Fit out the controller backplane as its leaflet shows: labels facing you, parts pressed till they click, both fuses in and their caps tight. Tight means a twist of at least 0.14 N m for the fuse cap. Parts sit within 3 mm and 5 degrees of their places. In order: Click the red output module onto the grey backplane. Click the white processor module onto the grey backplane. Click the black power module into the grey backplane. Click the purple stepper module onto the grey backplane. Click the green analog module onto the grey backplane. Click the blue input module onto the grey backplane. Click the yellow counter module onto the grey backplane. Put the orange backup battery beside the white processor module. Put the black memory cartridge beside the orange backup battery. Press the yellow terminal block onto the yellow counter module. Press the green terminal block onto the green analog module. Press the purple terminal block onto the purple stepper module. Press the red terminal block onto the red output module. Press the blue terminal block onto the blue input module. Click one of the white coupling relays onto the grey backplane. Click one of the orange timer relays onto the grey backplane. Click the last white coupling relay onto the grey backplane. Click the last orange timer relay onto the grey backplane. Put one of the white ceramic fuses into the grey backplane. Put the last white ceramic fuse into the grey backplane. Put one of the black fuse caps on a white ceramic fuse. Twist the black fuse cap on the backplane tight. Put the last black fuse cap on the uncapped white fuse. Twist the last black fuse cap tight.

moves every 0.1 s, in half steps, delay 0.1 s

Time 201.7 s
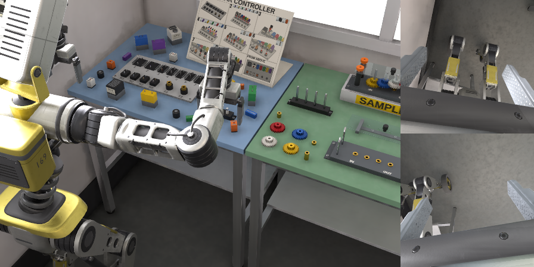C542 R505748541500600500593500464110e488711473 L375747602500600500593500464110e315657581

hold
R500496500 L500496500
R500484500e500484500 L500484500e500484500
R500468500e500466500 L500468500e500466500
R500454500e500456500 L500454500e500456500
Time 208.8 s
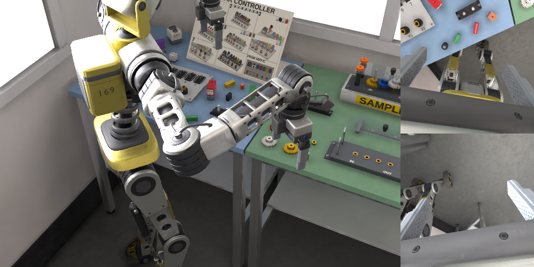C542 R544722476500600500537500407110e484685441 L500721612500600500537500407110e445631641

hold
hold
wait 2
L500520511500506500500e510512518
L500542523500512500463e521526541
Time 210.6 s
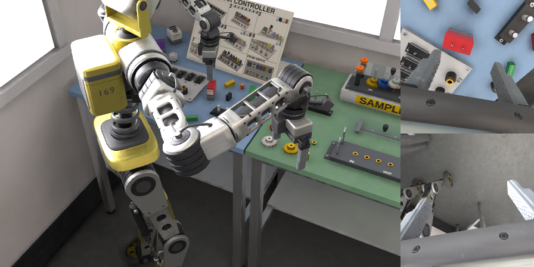C542 R544722476500600500537500407110e484685441 L500778643500600500483500401073e452687684

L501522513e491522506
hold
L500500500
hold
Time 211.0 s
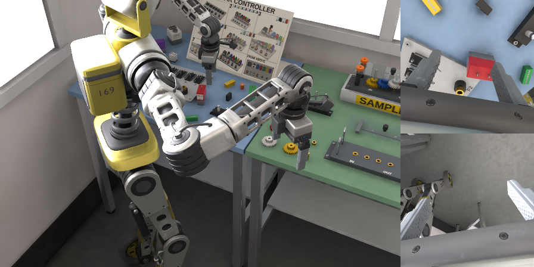C542 R544722476500600500537500407110e484685441 L500785647500600500478500402073e450694685

L494500497
L477500483e484514507
L459500470500498500500e474520511
L451500467500496500500e477514508
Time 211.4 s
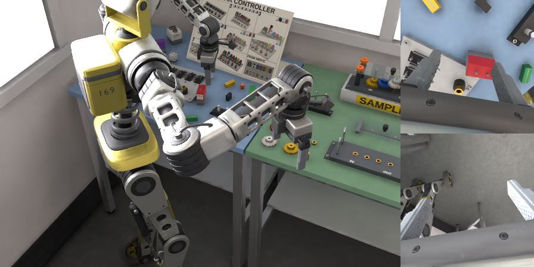C542 R545722476500600500537500407110e484685441 L498784645500600500478500402073e449695686

L458498471499496499500e484504504
L475500483
L490500493
hold
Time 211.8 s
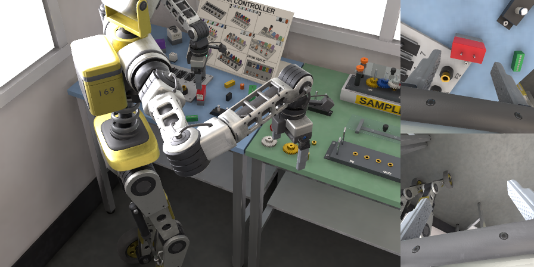C542 R544722476500600500537500407110e484685441 L490784640501600500480500402073e445697687

L500500500
L501502501
L503514500501500501500
L503530500
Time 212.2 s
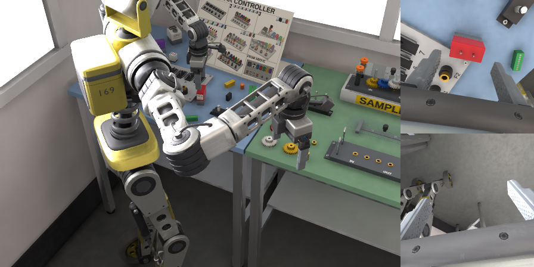C542 R544722476500600500537500407110e484685441 L490784640501600499480500402073e445697687

L501546499
L500554500
L499548501
L500534500
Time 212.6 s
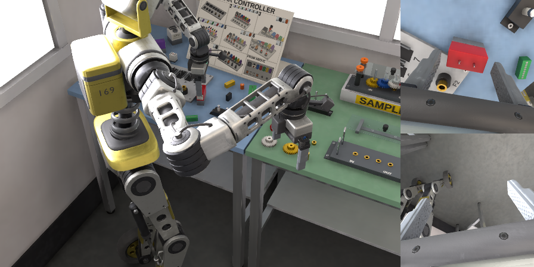C542 R545722476500600500537500407110e484685441 L490793640500600500480500402073e449701686

L500516500
L500504500500500500460
L501500501500500500460
L501500501500500500460
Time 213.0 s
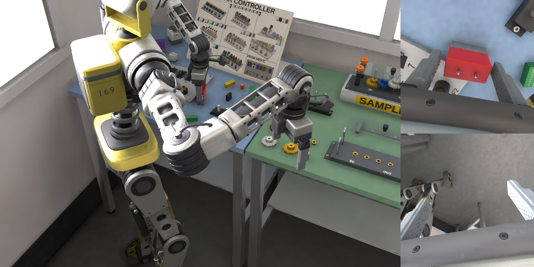C542 R545722476500600500537500407110e484685441 L490798640500600500480500402068e450704685

L500500500500500500490
L500496500500500500490
L497480503500500500490
L494458511e469488511
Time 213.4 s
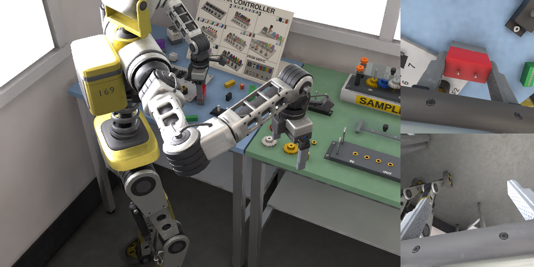C542 R545722476500600500537500407110e484685441 L490797640500600500480500402055e450703685

L481444530500506500500e440480519
L467440552500510500500e416476521
L456444572500514500500
L447454586501516501500
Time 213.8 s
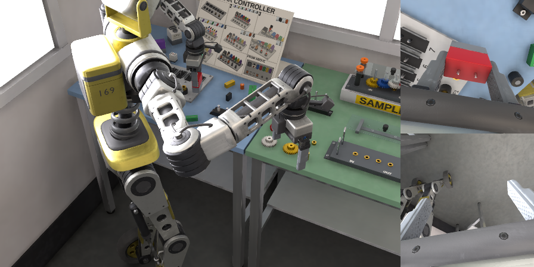C542 R545722476500600500537500407110e484685441 L485785648500600500475500403055e438699689

L440478596501518501500
L437498599500518500500
L437510601500520500500
L440514601500520500500
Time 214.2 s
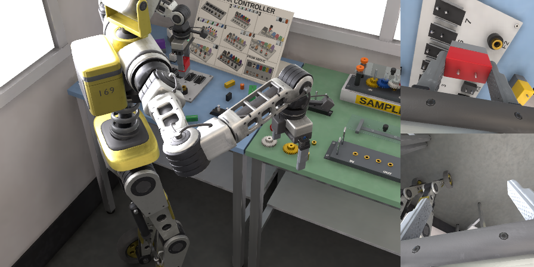C542 R545722476500600500537500407110e484685441 L472781668500600500463500407055e411699689

L444518592501518501500
L453522577503514500500
L469526554503510500500
L483526531500506500500
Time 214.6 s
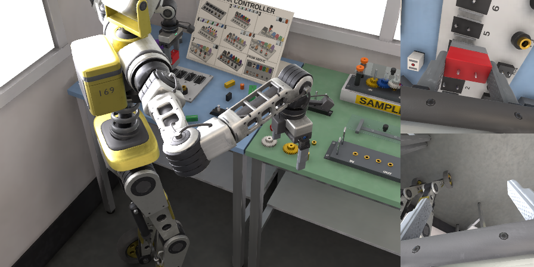C542 R544722476500600500537500407110e484685441 L461786686500600500452500412055e396700684

L493516513
L497506503
hold
hold
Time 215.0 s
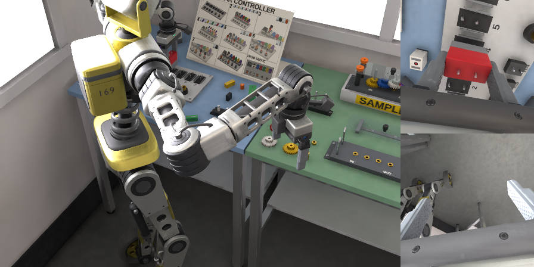C542 R545722476500600500537500407110e484685441 L460789689500600500451500413055e396701684

L503508497
L503518494500502500500
L501520496
L500518500
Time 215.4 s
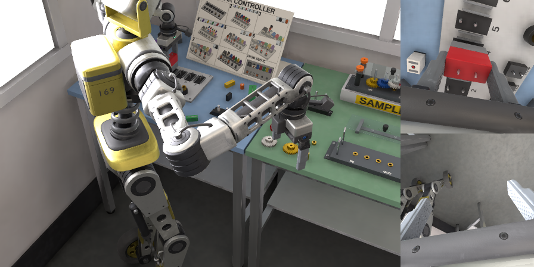C542 R545722476500600500537500407110e484685441 L460791688500600500450500413055e397701685

L501514501
L500514500
L500516500
L500520500
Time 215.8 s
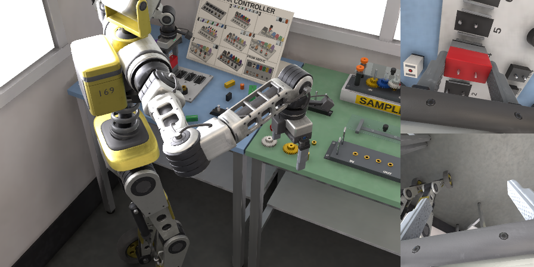C542 R544722475500600500537500407110e484685441 L460794688500600500450500413055e399701685

L500524500
L500526500
hold
hold
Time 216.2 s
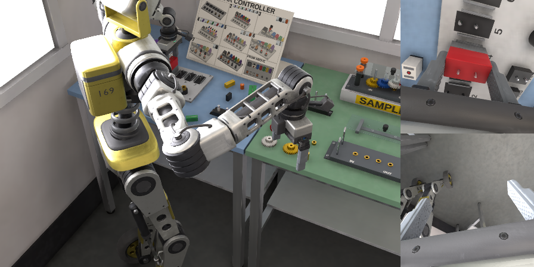C542 R544722475500600500537500407110e484685441 L460795688500600500450500413055e400701686

L500512500
L500504500
L500498500
L500496500
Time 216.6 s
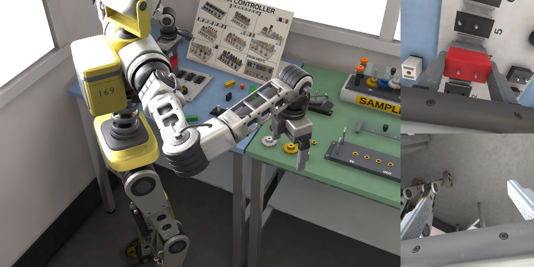C542 R544722476500600500537500407110e484685441 L460795688500600500450500413055e400701686

L500494500
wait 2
L500508500
L500520500
L500522500
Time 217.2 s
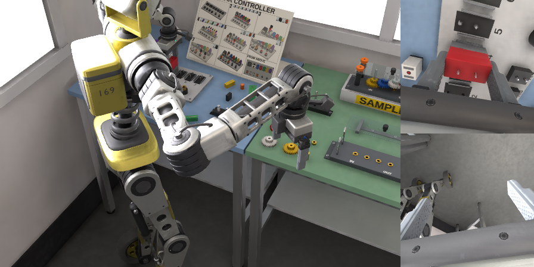C542 R544721476500600500537500407110e484685441 L460795688500600500450500413055e400701686

hold
L500512500
L500504500
L500502500
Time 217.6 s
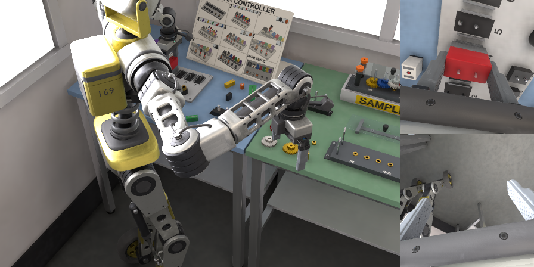C542 R544722475500600500537500407110e484685441 L460795688500600500450500413055e400701686

hold
L500502500
hold
L500502500500500500515
L500502500500500500510
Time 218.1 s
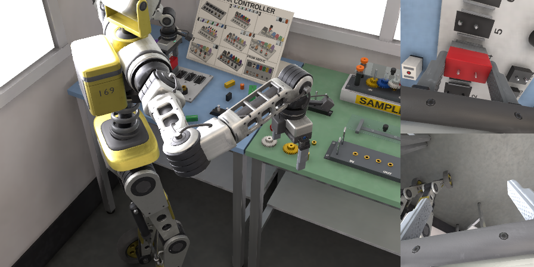C542 R544722475500600500537500407110e484685441 L460795688500600500450500413055e400701686

hold
hold
L500496500
L500474500
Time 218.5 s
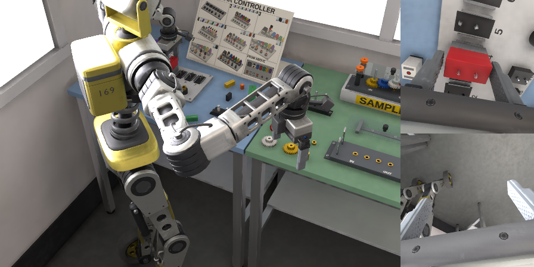C542 R545722476500600500537500407110e484685441 L460795688500600500450500413065e400701686

L500450506500498500500
L500436523499490499500
L500436545499480496500
L501458578497466491500
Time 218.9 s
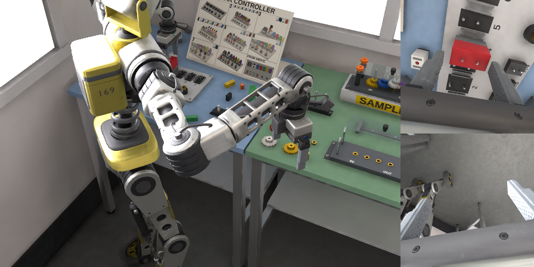C542 R544722476500600500537500407110e484685441 L460786690500600500453500412065e395700684

L501482603496456490508
L499500622496450490500
L501508629497446489500
L499510630500444489500
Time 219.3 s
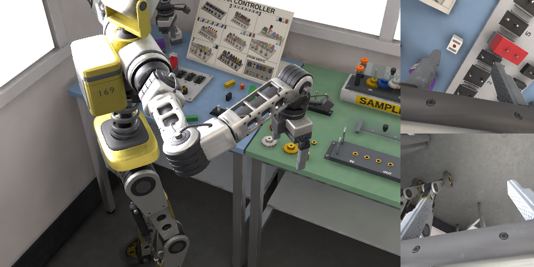C542 R544722476500600500537500407110e484685441 L460781710507600498481500402073e394700684

L499512630503444489500
L498512626504446487500
L498510617503452489500
L499506591504462493500
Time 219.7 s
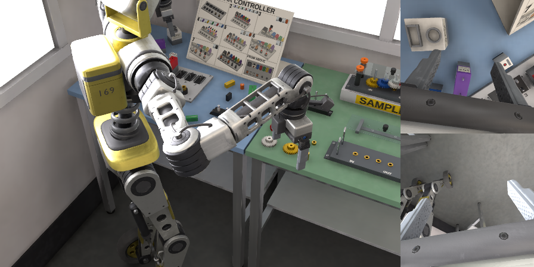C542 R545722476500600500537500407110e484685441 L460783737516599503521499402073e405700688

L501504561504474496500
L500504531503488497500
hold
hold
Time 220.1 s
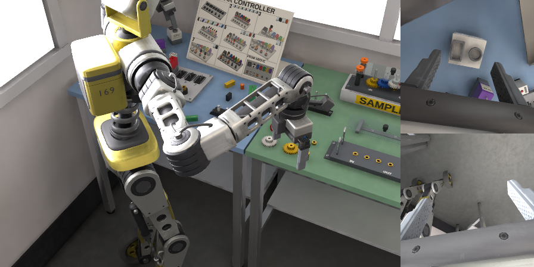C542 R545722476500600500537500407110e484685441 L459784752519598508540499409073e415702689

hold
hold
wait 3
Le494510497
hold
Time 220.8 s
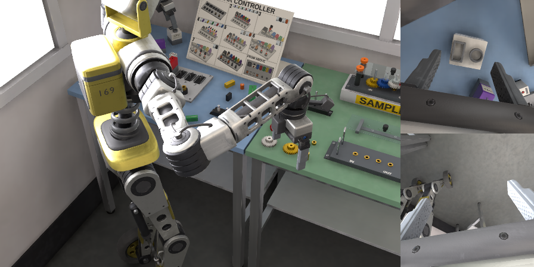C542 R545722476500600500537500407110e484685441 L459784752519598508540500408073e415703689

Le493510496
Le494512497
hold
Le494514497
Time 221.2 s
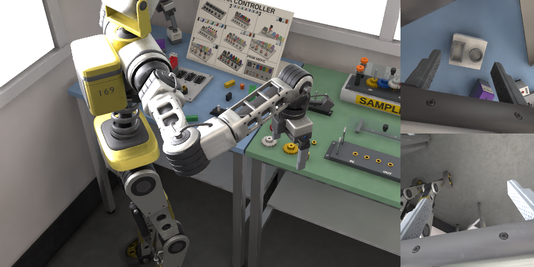C542 R545722476500600500537500407110e484684441 L459784752519598508540500408073e414705689

hold
Le494514497
hold
Le496516496
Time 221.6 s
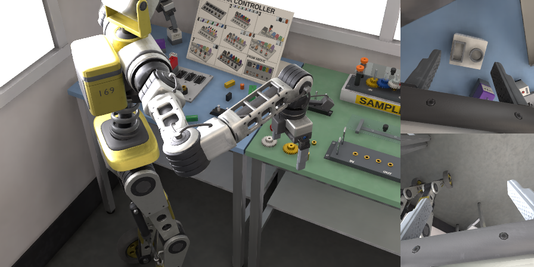C542 R545722476500600500537500407110e484685441 L459784752519598509540500409073e413707689

hold
Le496518496
hold
Le496520496
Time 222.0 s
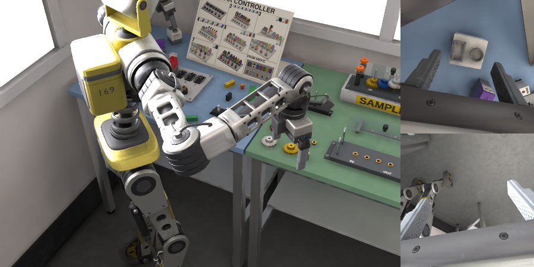C542 R544722476500600500537500407110e484684441 L459784752519598508540500408073e412710688

Le497524494
hold
Le500518494
Le501528493
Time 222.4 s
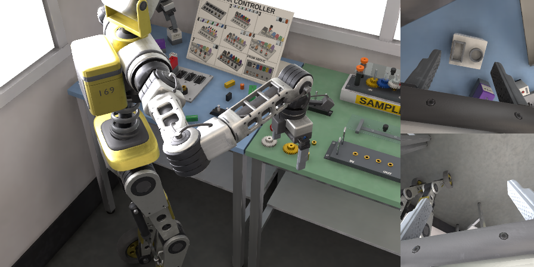C542 R545722476500600500537500407110e484685441 L459784752519598508540500409073e412714687

Le501528493
Le503524494
Le506528492
Le507528490
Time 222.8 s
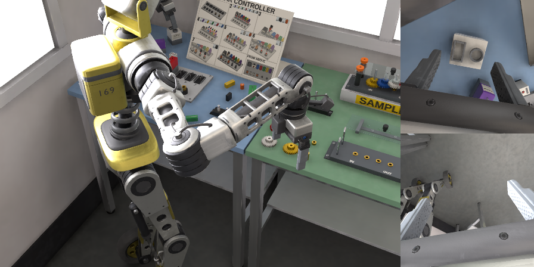C542 R544722476500600500537500407110e484685441 L459784752519598508540500409073e412720686

hold
hold
hold
L507512501
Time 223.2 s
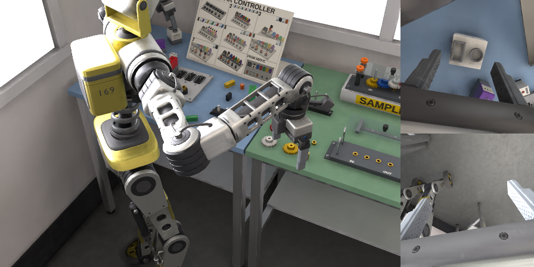C542 R545722476500600500537500407110e484685441 L459784752519598508540500409073e413723685

L513526504500498500500
L511544503
L507554501
L503550500
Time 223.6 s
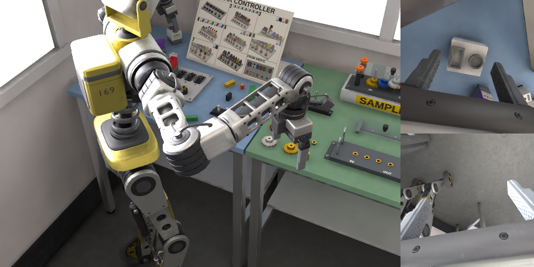C542 R545722476500600500537500407110e484685441 L461789752519598508541500409073e417726684

L501534501
L500516503
L500506500501500501460
L500500500501500501460
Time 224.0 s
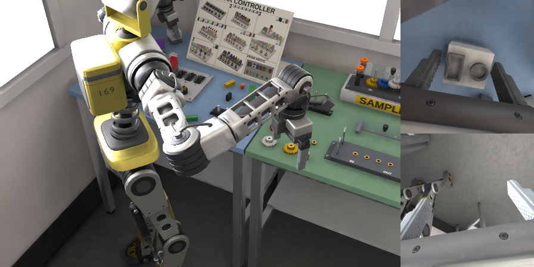C542 R545722476500600500537500407110e484685441 L461797752519598508541500409073e422728683

L500500500500500500460
L500500500500500500490
L500494500500500500490
L499474496500502500490
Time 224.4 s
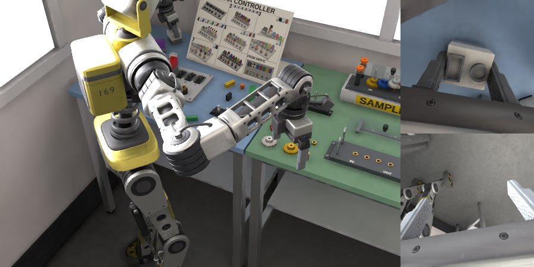C542 R545722476500600500537500407110e484685441 L461797752519598509541500409055e422729683

L496448493500504500500
L487420476500512500500
L480404457499522499500e411456501
L479418445499528499500e417462495
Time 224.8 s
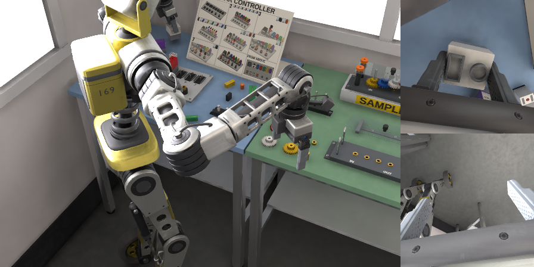C542 R545722476500600500537500407110e484685441 L460788750519598508538501407055e413725684

L481444443499528499500e435486485
L478464440499530501500e445506478
L468478425499540501500e441526466
L458492404499550499500
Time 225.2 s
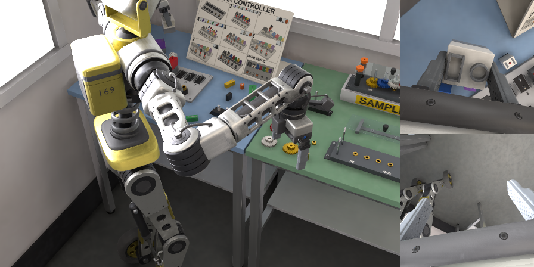C542 R545722476500600500537500407110e484685441 L456774738520598504518501402055e398721681

L450510392499556499500
L446528388499558501500
L448546391499556501500
L454558399499552501500
